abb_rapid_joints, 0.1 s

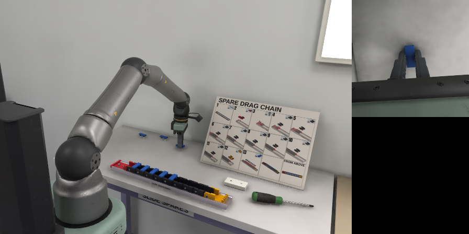R joints -11 56 -15 70 15 56 68, 689 24 17, 0 0 -100, -96 -27 0, 15. Torso joints 531. Base. Camera -469 -567 603, 83 45 -32, 48 -88 2
MoveAbsJ [-10.5,56.1,-15.1,70.1,15.0,55.6,68.0], vmax, fine, tool0;
g_MoveTo 14.8;
Set_torso [530.8];
Set_base [0.0,0.0,0.0];

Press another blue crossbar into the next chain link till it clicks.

MoveAbsJ [-10.5,53.0,-15.4,73.0,14.7,55.8,67.3], vmax, fine, tool0;
g_MoveTo 0.1;
Set_base [0.0,0.2,0.0];
